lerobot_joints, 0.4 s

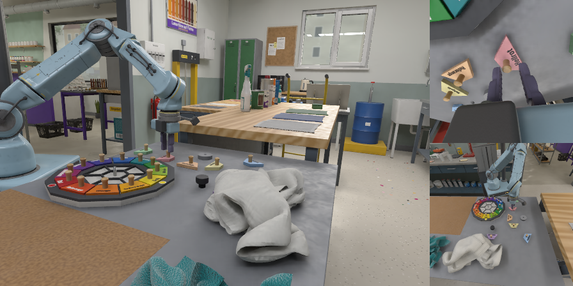R joints -39 47 -54 102 27 66 82, 572 35 44, 0 0 -100, -72 69 0, 27. Torso joints 439. Base. Camera 734 -825 268, -2 97 -23, 100 3 3
{"j1.pos": -38.9, "j2.pos": 46.6, "j3.pos": -54.2, "j4.pos": 101.5, "j5.pos": 26.9, "j6.pos": 66.3, "j7.pos": 81.8, "grip.pos": 37, "t1.pos": 438.9, "forward.pos": 0.0, "left.pos": 0.0, "turn_left.pos": 0.0}

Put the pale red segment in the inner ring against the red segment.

{"j1.pos": -38.4, "j2.pos": 47.7, "j3.pos": -53.4, "j4.pos": 102.1, "j5.pos": 28.7, "j6.pos": 64.7, "j7.pos": 81.4, "grip.pos": 37, "t1.pos": 439.0, "forward.pos": 0.0, "left.pos": 0.0, "turn_left.pos": 0.0}
